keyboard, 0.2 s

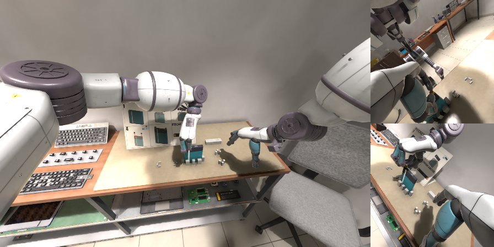R 258 446 367, 0 100 0, -48 0 88, 119, tips 21 -14 152, 30 130 154, 6 130 154. L 5 456 406, -1 100 1, 14 -1 99, 3, tips 23 -42 132, 27 -74 135, 9 -56 79. Camera 588, 0 61 79, 100 0 0

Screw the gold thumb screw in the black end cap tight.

L> d1 w2 q23 z6 thumb 0 2 0 index 0 -2 0
